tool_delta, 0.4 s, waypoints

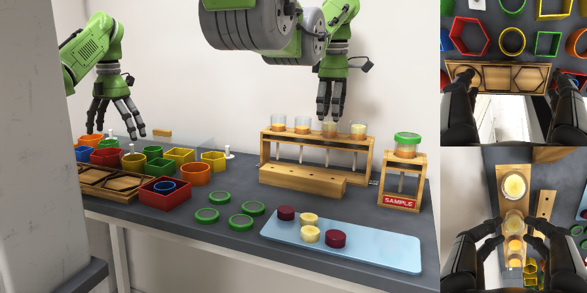R 282 213 902, 0 100 0, -45 0 -89, 35, tips 19 -25 147, 18 26 146, -18 25 146, -18 -25 146. L -282 249 907, 0 100 0, 90 0 -44, 126, tips 18 74 147, 18 -74 147, -18 -74 147, -18 74 147. Base. Camera 387, -1 31 95, 100 2 0

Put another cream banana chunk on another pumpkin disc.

R500501493500500500499t500499500i500499500m500500501r500500501 L500500500 B500500500
